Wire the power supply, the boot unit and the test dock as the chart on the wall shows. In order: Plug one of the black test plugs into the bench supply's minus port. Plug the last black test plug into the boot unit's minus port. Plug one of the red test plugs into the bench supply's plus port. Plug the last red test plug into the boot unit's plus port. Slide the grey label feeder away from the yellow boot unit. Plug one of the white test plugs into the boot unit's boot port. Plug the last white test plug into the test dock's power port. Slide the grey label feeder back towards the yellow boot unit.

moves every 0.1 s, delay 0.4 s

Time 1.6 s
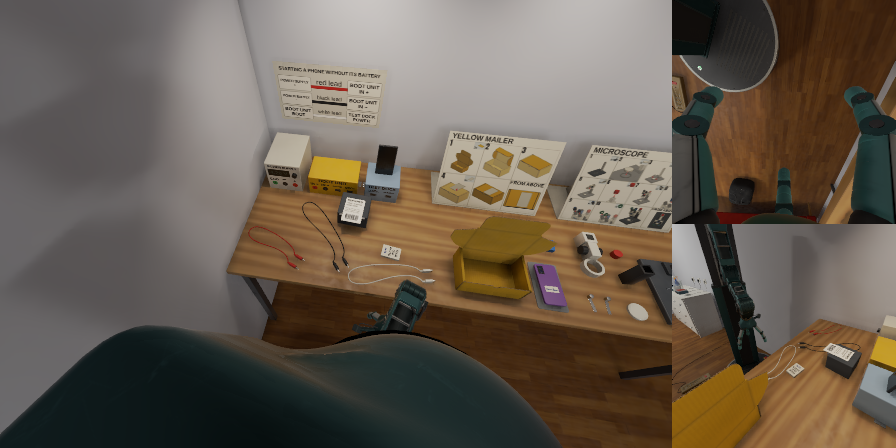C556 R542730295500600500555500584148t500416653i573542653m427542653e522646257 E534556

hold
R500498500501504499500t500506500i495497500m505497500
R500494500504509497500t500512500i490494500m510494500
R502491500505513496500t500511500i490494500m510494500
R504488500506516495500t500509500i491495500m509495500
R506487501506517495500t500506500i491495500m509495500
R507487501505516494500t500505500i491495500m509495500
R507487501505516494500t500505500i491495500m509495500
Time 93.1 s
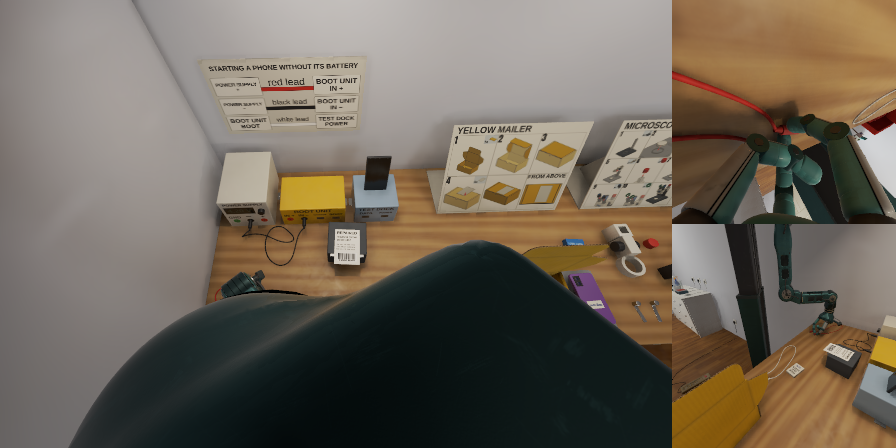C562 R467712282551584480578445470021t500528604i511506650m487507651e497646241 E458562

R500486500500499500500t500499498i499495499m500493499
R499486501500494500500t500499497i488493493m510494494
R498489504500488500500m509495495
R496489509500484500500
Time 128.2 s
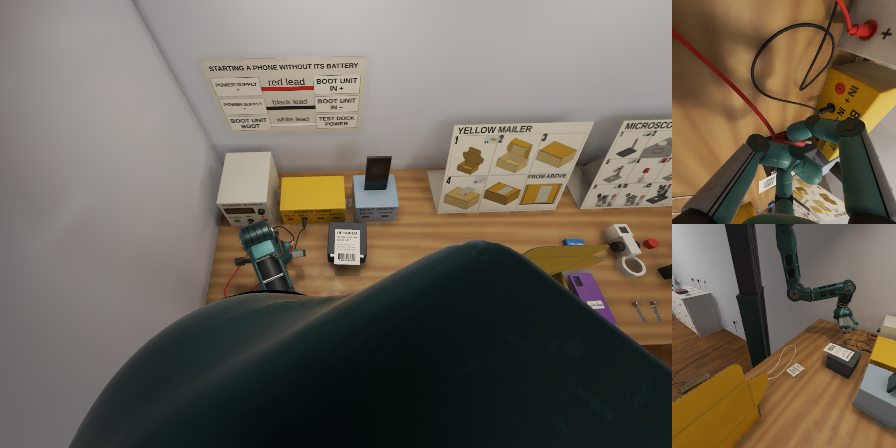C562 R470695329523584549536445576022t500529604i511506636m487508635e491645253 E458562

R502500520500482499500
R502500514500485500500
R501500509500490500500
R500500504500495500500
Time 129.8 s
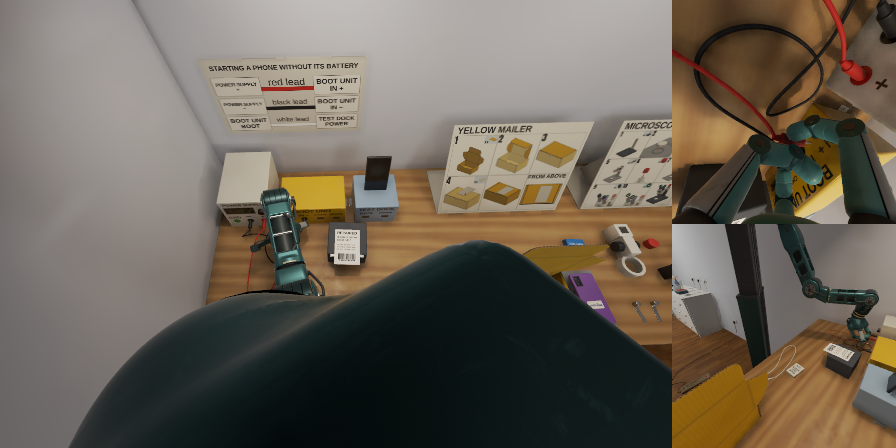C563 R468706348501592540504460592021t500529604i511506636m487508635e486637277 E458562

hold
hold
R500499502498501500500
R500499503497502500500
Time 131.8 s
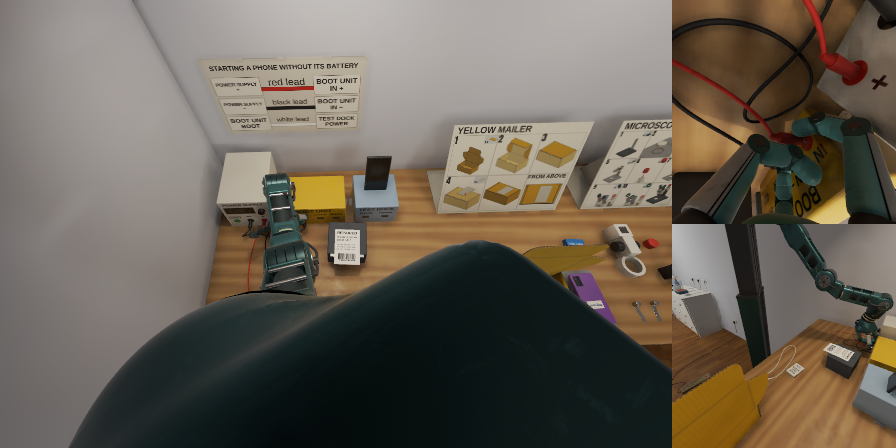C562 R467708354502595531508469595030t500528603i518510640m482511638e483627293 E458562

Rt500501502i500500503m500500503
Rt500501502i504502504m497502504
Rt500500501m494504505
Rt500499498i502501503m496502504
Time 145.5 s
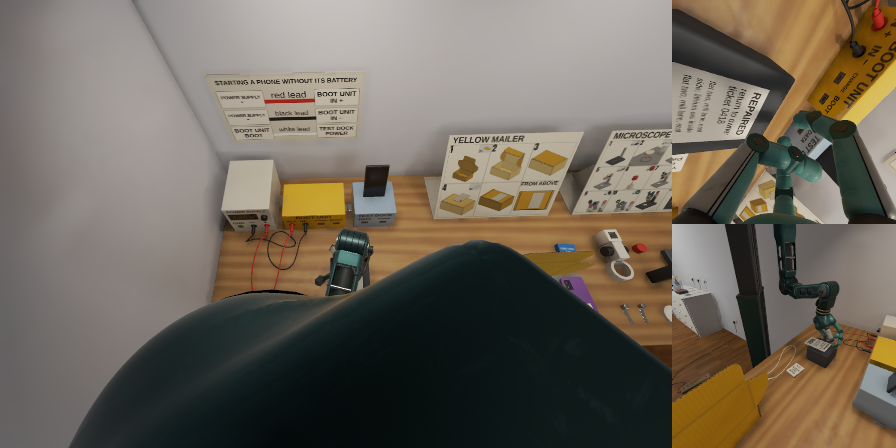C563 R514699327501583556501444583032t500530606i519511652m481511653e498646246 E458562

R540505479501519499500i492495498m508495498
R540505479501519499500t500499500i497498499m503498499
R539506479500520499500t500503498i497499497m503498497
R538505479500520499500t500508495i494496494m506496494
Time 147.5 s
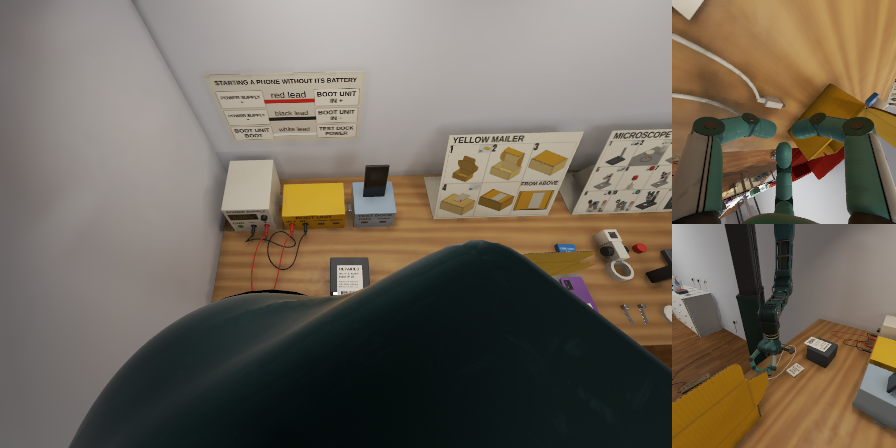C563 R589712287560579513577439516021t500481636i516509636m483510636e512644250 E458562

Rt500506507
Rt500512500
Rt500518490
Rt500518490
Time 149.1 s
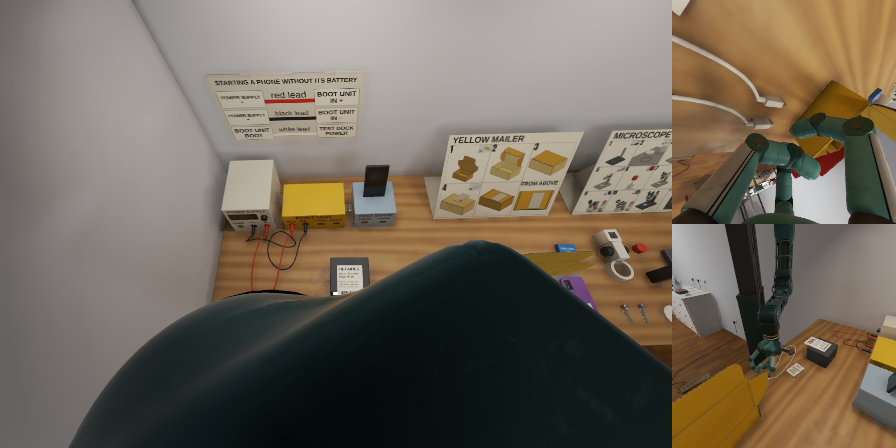C563 R590712287560579512577438515028t500529607i516509636m483510636e512644250 E458562

R499513498496499499500t500499497
R499508501497500499500
R499504503500500500500
R499502504503500501500
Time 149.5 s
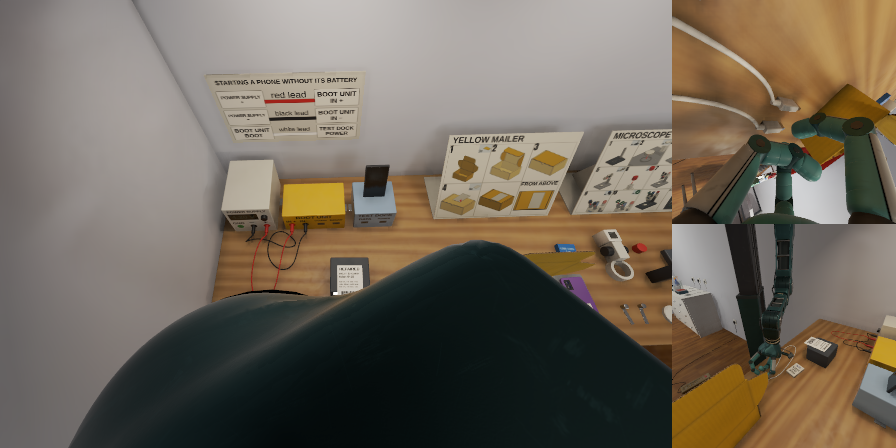C563 R589718284561579507576439522028t500530606i516509636m483510636e513644251 E458562

R499501505507500502500
R498501506510500502500t500500501
R498501506510500502500
R499502506509500502500t500501502
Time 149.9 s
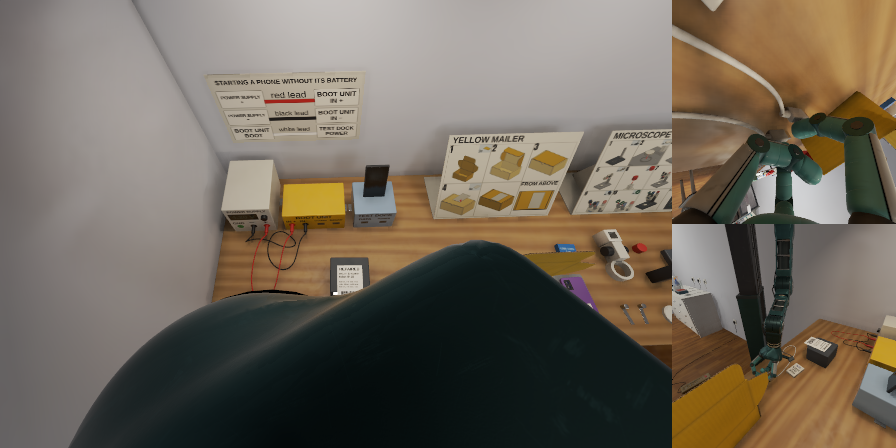C563 R589721284562578506575439524028t500529603i516509636m483510636e514643252 E458562

R499503506509500502500t500501502
R498503507511499503500
R497504507512499503500t500499498
R499504506511500503500t500499497
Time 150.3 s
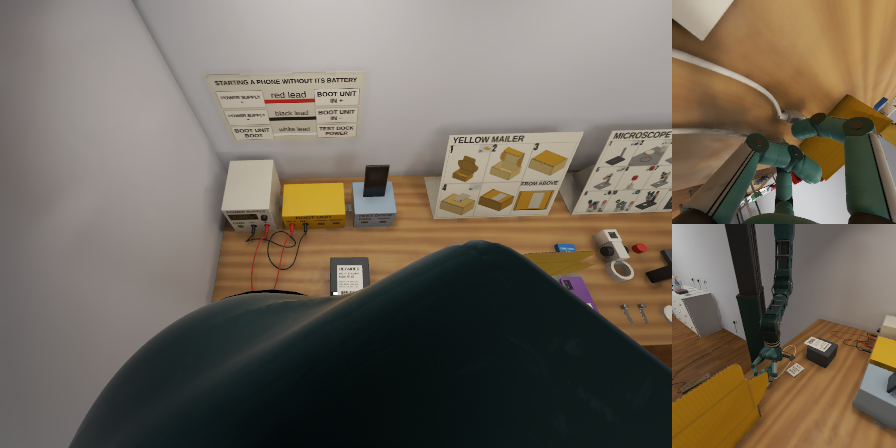C562 R588722288560579516577438515028t500529604i516509635m483510636e513644250 E458562

R499503505509500502500
R499504504507500502500m500500501
R498505502504500502500
Rt500500501
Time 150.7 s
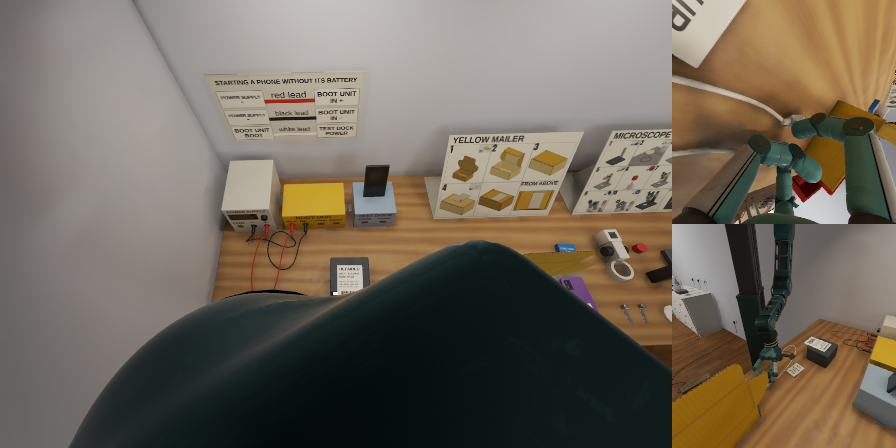C563 R587723291556577530580440506028t500529605i516509636m483510636e513644249 E458562

hold
Rt500501502
Rt500501503
Rt500500502
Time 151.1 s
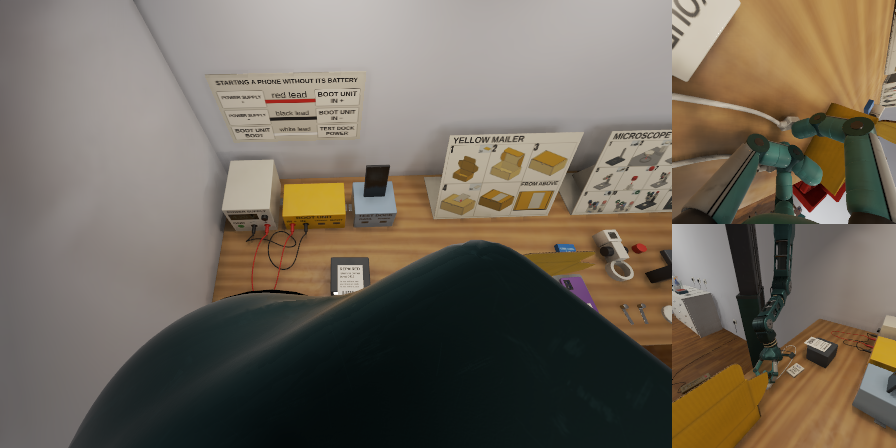C562 R588722293556575536580440501027t500529603i516509636m485509635e514644248 E458562

R498504499t500499498
R498498498
R499492498500501501500
R503488498496503500500t500500499
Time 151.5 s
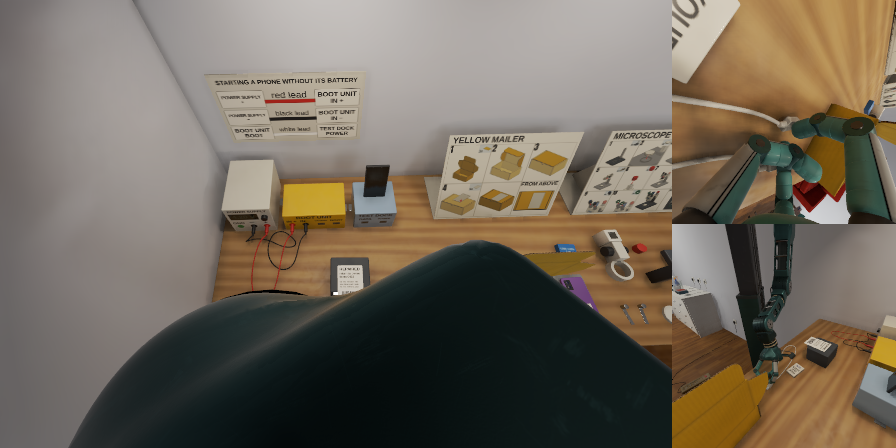C562 R588723293556575536580440501027t500529606i516509636m486508635e514644248 E458562

R505488497490505499500
R506489497488505498500t500500501
R506489498488506498500
R506490498487506498500t500501502
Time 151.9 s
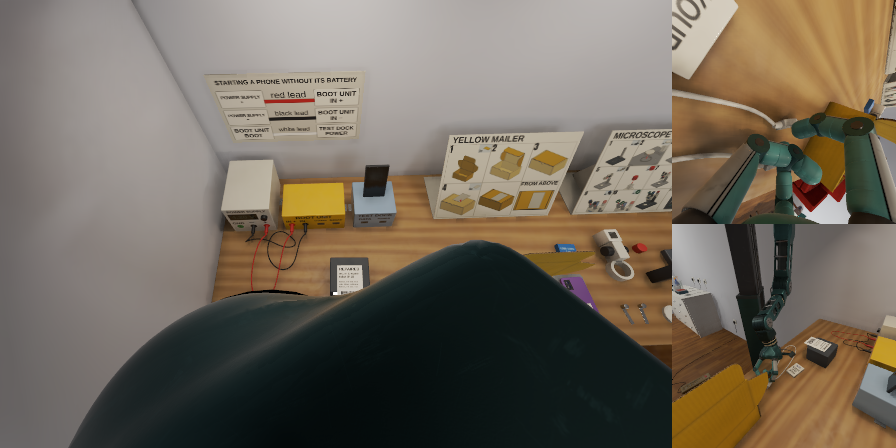C563 R587720292555576534581441501027t500528603i516509636m484509636e512644248 E458562

R506491498488506498500t500501502
R504494499493504499500
Rt500499498
R500500500499500500500
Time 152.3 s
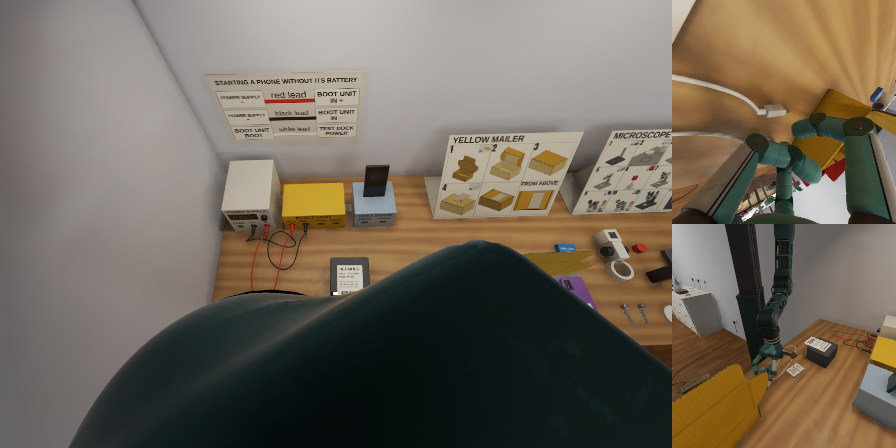C563 R590715290559579515579439505028t500529604i516509636m484509637e514644250 E458562

hold
hold
R498503497500495500500
R497506495500489500500
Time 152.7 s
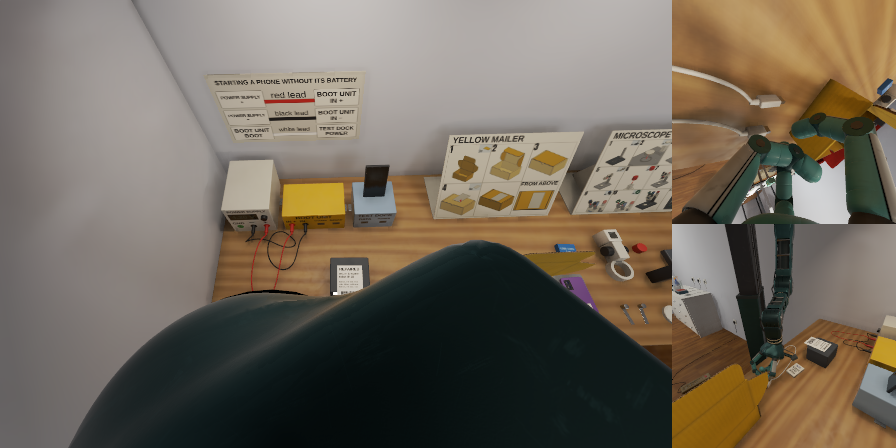C563 R591714290561579505579439507028t500529604i516509636m484509637e516643253 E458562

R496511493500487500500t500501501
R496513493501486500500t500501502
R497512495500488500500
R499510498500492500500
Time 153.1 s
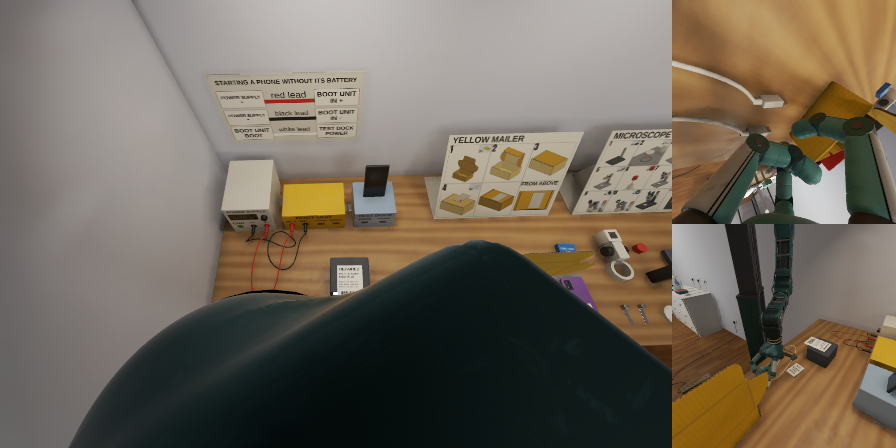C563 R591715289561579508578439511027t500528603i516509636m484509637e515643253 E458562

R500508501500496500500t500499498
R499506502
R498504504
R498502505
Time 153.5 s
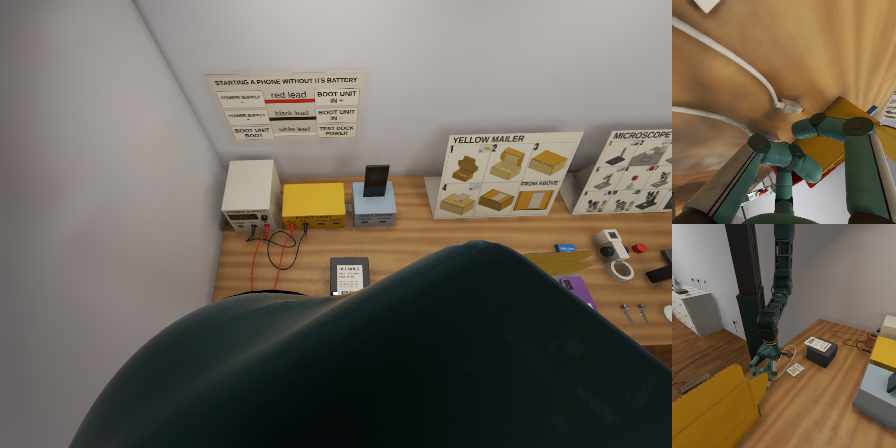C562 R590720287558579520575439526028t500529605i516509636m484509637e514644250 E458562

R498500505
R498500505t500501501
R498501506503500501500
R498501506507500502500t500501502
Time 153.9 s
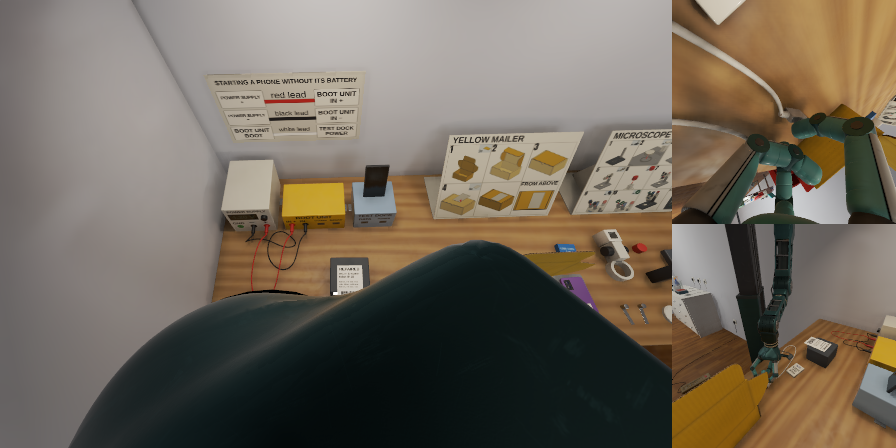C563 R589722288558579521574439527027t500528603i516509636m484509637e515643251 E458562

R498502505509500503500t500500502
R498502506511500504500t500500501
R498503506512500504500t500499498
R498504506511500504500
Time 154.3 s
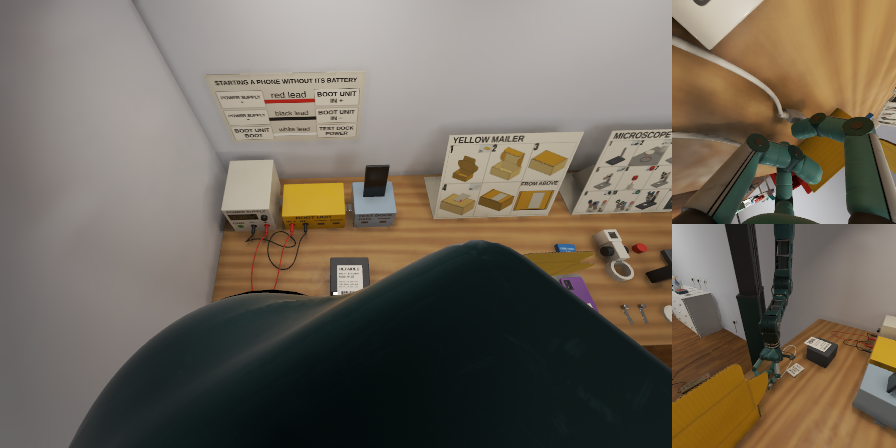C563 R588722291557579523575439525028t500529604i516509635m484509637e515643251 E458562

R497504506509500503500
R497505505506499503500
R499501504503499501500
R500500501501500500500
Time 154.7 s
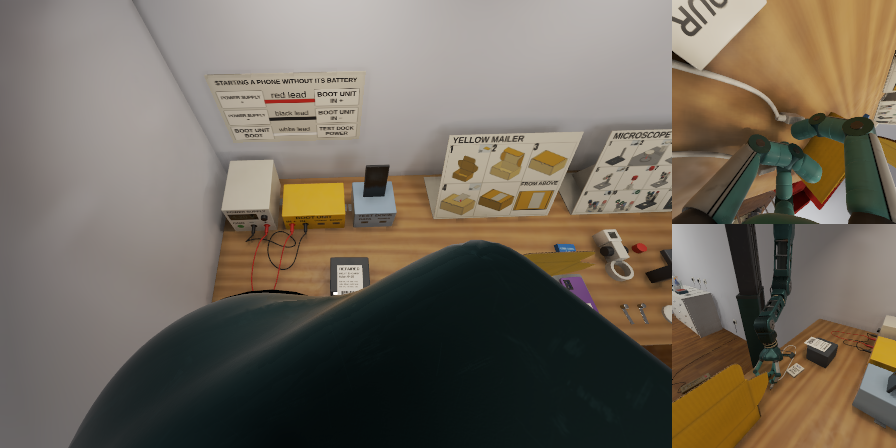C562 R588723294553577536578439515027t500529604i515509634m484509637e515643250 E458562

Rt500501501
Rt500501502
Rt500501502
hold
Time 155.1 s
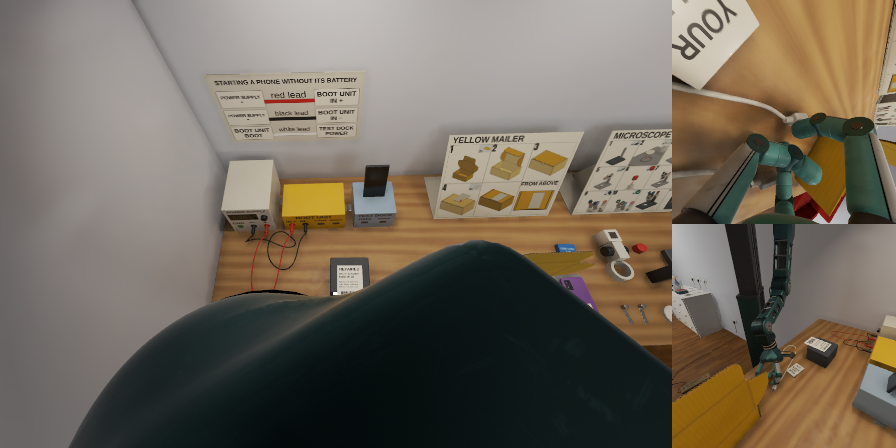C563 R586724296550575543580441511027t500528603i516509636m484509637e516643249 E458562

Rt500499498
R501499502
R502498504
R503498504
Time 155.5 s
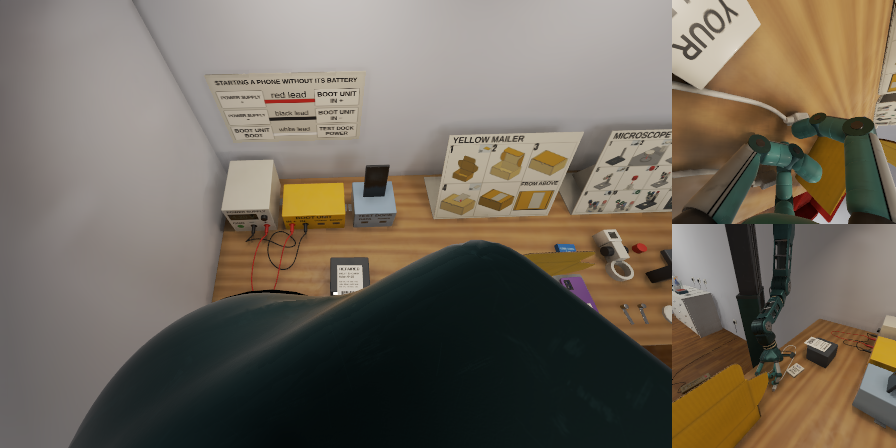C562 R586724296550575543580441510028t500529606i516509636m484509637e516643249 E458562

R502499503
R501499502
Rt500501501
Rt500501502
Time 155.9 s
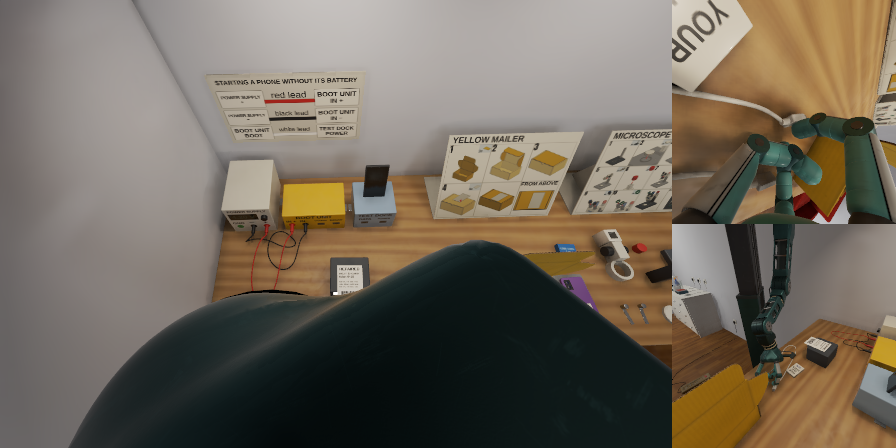C562 R587723297550575543580441510027t500528603i516509636m484509637e517643250 E458562

hold
hold
R500501501500498500500t500499498
R500502502500496500500
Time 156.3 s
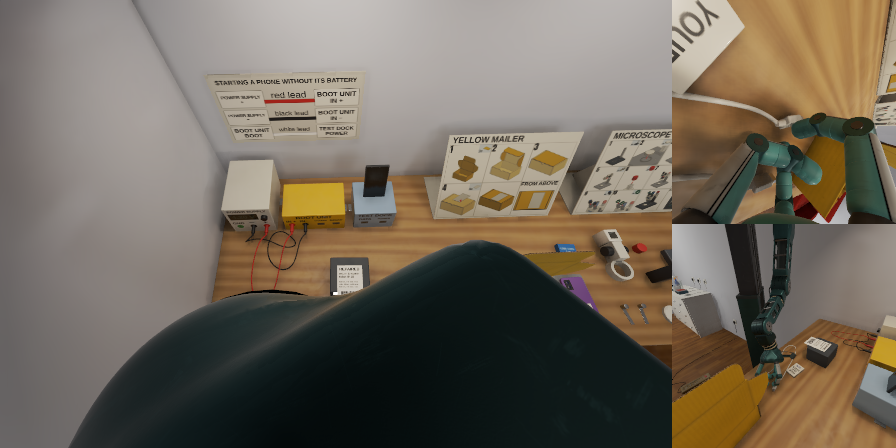C563 R587723297550575543580441510028t500529604i516509636m484509637e517643250 E458562

R500502503499495500500
R500501503498496500500
R500501502497497499500
R500502502497497498500t500501501
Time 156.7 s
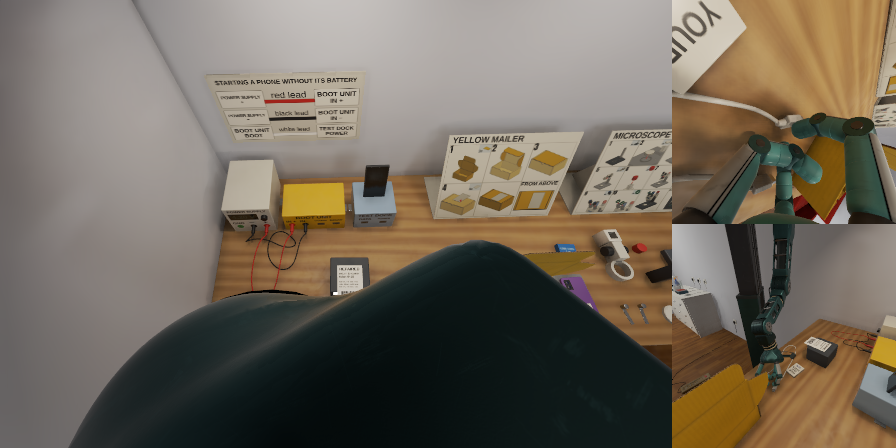C563 R587723298549575544580441512028t500529604i516509636m484509637e518643250 E458562

hold
R500501500499500500500t500501502
Rt500500502
Rt500500501i500500501
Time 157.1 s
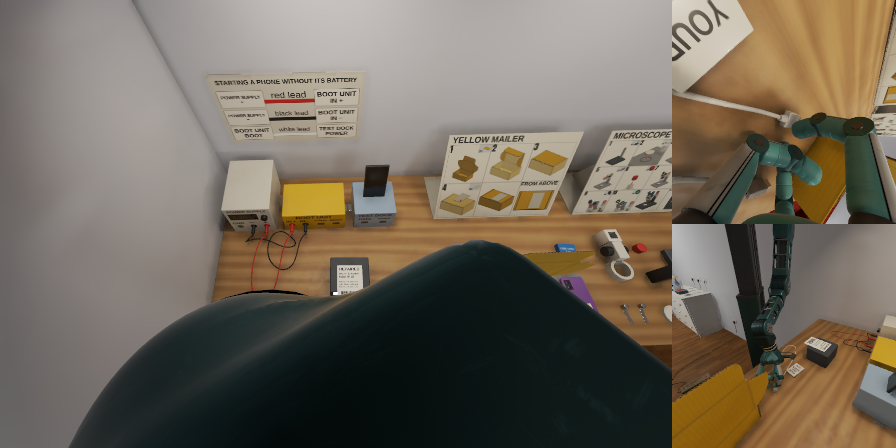C563 R587724299547576544578441519027t500528603i516509636m484509637e519642251 E458562

R500500500t500499498
hold
hold
R498501503500505500500
